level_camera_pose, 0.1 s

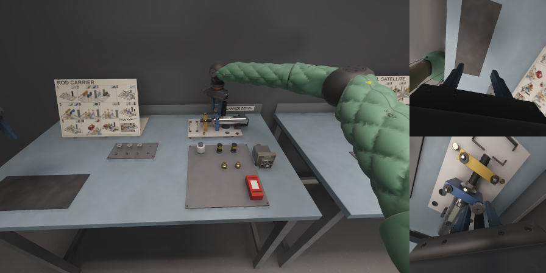R 68 436 807, 0 100 0, -75 0 66, 33. L -634 324 377, 0 100 0, -6 0 100, 62. Base. Head 0 38. Camera 539, 0 62 79, 100 0 0
R517609452500600500425500566033 L342581344500600500494500600062 B500500500 E500500

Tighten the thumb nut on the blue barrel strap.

R517609452500600500403500524033 L341581344
